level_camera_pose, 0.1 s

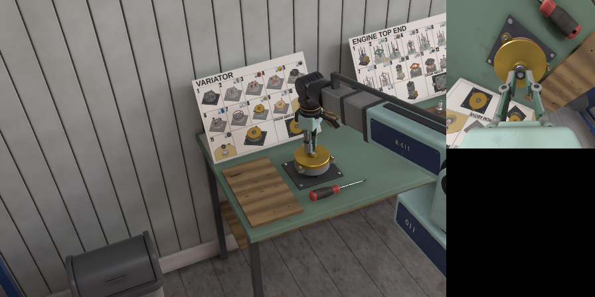R 175 1025 1283, 0 100 0, -55 0 -83, 18. Base. Camera 1120, -7 62 78, 99 11 0
R544756571500600500445500417018 B500500500

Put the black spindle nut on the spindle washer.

R545757571500600500406500467010
